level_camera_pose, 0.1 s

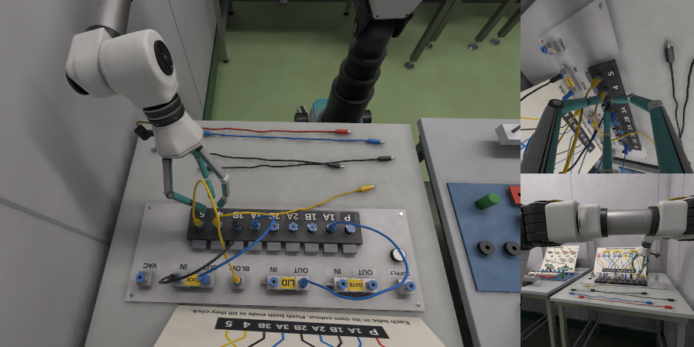R -110 548 198, 21 90 -39, 77 9 63, 27, tips 0 -19 199, 17 10 199, -18 10 199. Base. Camera 654, -1 90 43, 100 1 0
R473637300521590461577509563027t500500500i500500500m500500500 B500500500

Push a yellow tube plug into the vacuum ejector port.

R473636301522590462577509564027
